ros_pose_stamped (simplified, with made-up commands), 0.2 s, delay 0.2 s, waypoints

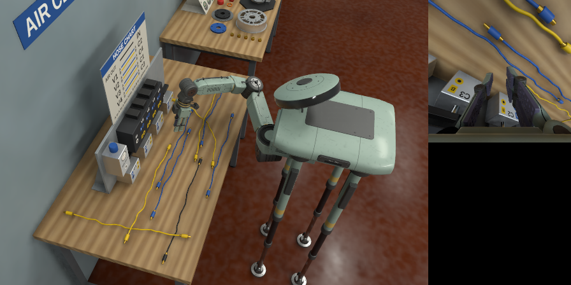R 697 -61 88, 19 15 -97, -63 78 -1, 26. Base. Camera 216 1169 1528, 15 -63 -76, -96 -28 4
pose: {position: {x: 0.6966, y: -0.0612, z: 0.0883}, orientation: {x: -0.332, y: 0.935, z: 0.038, w: 0.117}}
gripper: {position: 0.0265}
base: {forward: 0.0000, left: 0.0000, turn_left: 0.000}

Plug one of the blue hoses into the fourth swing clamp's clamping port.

pose: {position: {x: 0.6910, y: 0.0308, z: 0.0883}, orientation: {x: -0.467, y: 0.876, z: 0.053, w: 0.108}}
base: {forward: 0.0002, left: -0.0007, turn_left: -0.001}
